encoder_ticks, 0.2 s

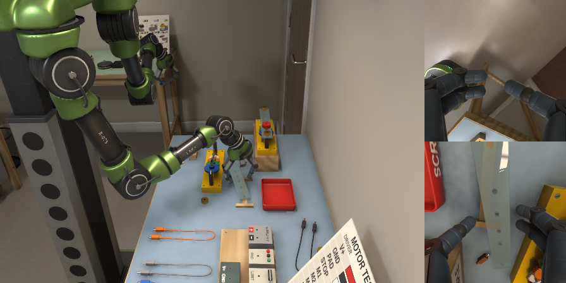R joints -42 10 94 -17 -68 -149, 476 102 37, -2 4 -100, -97 -22 1, 55, tips 0 -36 146, 12 36 147, -12 36 147. L joints 95 22 94 35 -95 127, 100 759 142, 0 0 -100, 85 53 0, 22, tips 0 20 130, 12 -19 130, -12 -19 131. Torso joints 596. Base. Camera 499 -1005 851, -9 85 -51, 100 7 -5
1573,2163,3115,1853,1272,355,55,0,-36,146,12,36,147,-12,36,147,3125,2304,3120,2447,970,3495,22,0,20,130,12,-19,130,-12,-19,131,596,0,0,2048

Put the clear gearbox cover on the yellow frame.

1574,2162,3115,1853,1274,354,52,0,-35,146,12,34,147,-12,34,147,3125,2304,3120,2447,970,3495,22,0,20,130,12,-19,130,-12,-19,131,596,0,0,2048
